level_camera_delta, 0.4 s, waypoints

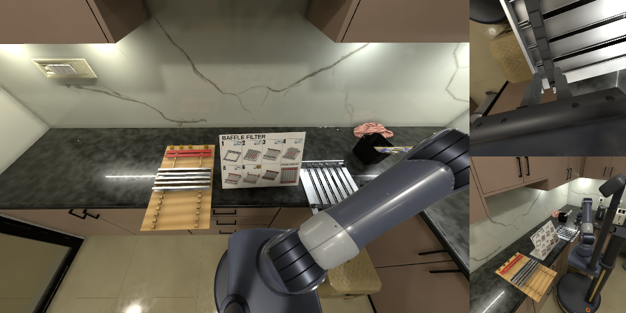R 607 706 288, 0 100 0, -2 0 100, 23. Base. Head 0 52. Camera 787, 0 78 62, 100 0 0

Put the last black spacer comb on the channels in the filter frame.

R498548501500505500500 B500500500 E500500
